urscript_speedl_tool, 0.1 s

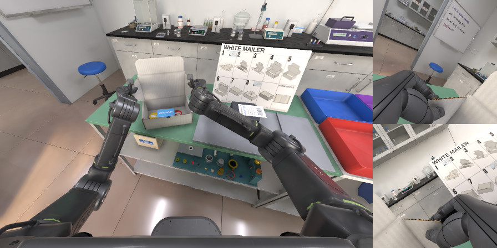R 21 307 530, -58 32 75, 79 0 61, 0, tips 13 34 104, 18 44 104, 4 45 105, -11 46 102, -24 49 92. L -231 305 483, 28 32 91, 96 0 -29, 0, tips 13 -31 104, 17 -41 105, 3 -43 104, -11 -43 102, -23 -48 91. Base. Head 0 48. Camera 1272, 0 75 67, 100 0 0

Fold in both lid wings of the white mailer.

speedl(in_tool([0.008, -0.028, 0.000, 0.00, 0.00, 0.00]), a=5) # right
rq_move(255) # right
set_thumb([0.000, 0.000, 0.000]) # right
set_index([0.000, 0.000, 0.000]) # right
set_middle([0.000, 0.000, 0.000]) # right
set_ring([0.000, 0.000, 0.000]) # right
set_little([0.000, 0.000, 0.000]) # right
speedl(in_tool([-0.002, 0.039, 0.009, 0.00, 0.00, 0.00]), a=5) # left
rq_move(255) # left
set_thumb([0.000, 0.000, 0.000]) # left
set_index([0.000, 0.000, 0.000]) # left
set_middle([0.000, 0.000, 0.000]) # left
set_ring([0.000, 0.000, 0.000]) # left
set_little([0.000, 0.000, 0.000]) # left
set_base([0.000, 0.000, 0.00])
set_head([0.00, 0.00])
